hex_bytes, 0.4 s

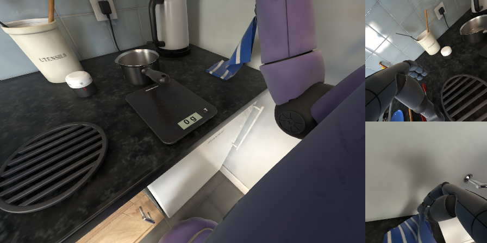R 202 56 440, -2 83 56, 99 -7 15, 0, tips 19 41 104, 26 40 107, 7 40 107. L -280 65 93, 0 100 0, 64 0 -77, 83, tips 17 11 104, 26 -92 107, 7 -92 107. Head -40 48. Camera 248, 0 74 67, 100 0 0

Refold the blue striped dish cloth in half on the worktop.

66289884570B6F595DFFF8008008008008008008008008007FC7FF801800800800000800800800800800800800800800800800
